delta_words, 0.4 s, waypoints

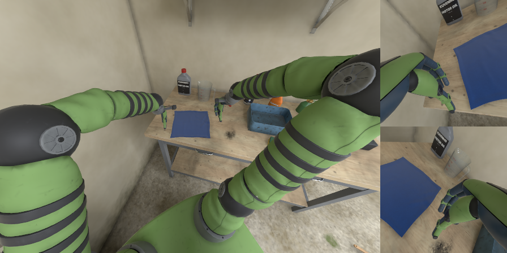R 176 529 563, 1 100 -6, -17 6 98, 40, tips 15 10 146, 23 65 144, 6 65 144. L -158 565 538, 0 100 -6, 17 -6 -98, 42, tips 15 -8 146, 23 -65 144, 6 -65 144. Camera 670, 0 74 67, 100 0 0

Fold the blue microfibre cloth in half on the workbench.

R left 29 down 58 near 31 tipnear 1 cw 8 close 7t500506500i500499500m500499500 L right 16 down 33 near 10 tipnear 1 cw 8 close 6t499494500i500500499m500501500
